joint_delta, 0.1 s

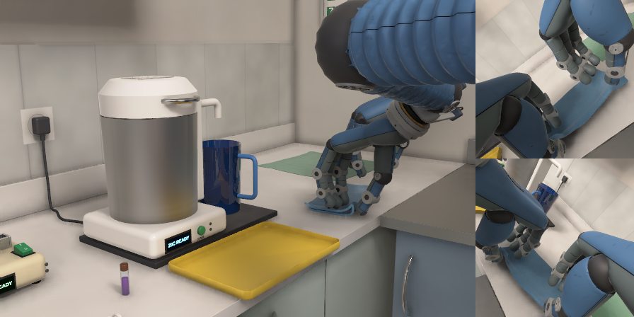R joints 141 31 -13 104 75 -23 -133, 678 -477 73, 10 2 -99, 86 50 10, 28, tips 27 48 198, 37 101 199, 7 102 199, -22 103 194. L joints 87 -19 77 71 -136 -81 95, 655 -327 31, 16 3 -99, -99 7 -16, 27, tips 26 -49 197, 37 -102 199, 7 -102 199, -22 -103 193. Torso joints 311. Camera 145 712 371, 61 -76 -21, -78 -63 -1

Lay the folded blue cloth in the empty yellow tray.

R500498498500498498504501t500500500i501501501m500500500r500501500 L500500500500501500499502t500501500i500499500m500500500r500499500
